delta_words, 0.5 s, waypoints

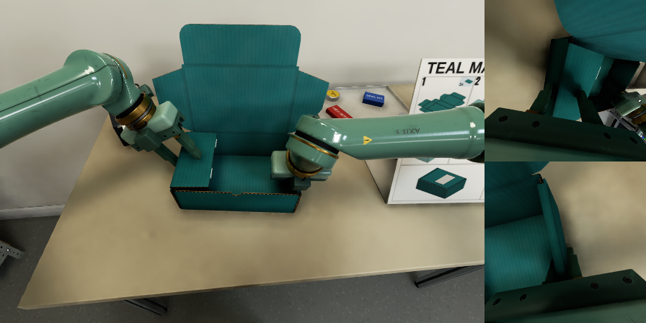R 114 437 311, 1 94 34, 100 0 -3, 9. L -124 369 323, 48 88 -2, 88 -48 -3, 48. Base. Head 0 50. Camera 455, 0 77 64, 100 0 0

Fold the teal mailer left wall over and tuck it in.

R down 11 tipaway 1 close 2 L right 6 down 12 tipaway 4 tipleft 10 close 1 B500500500
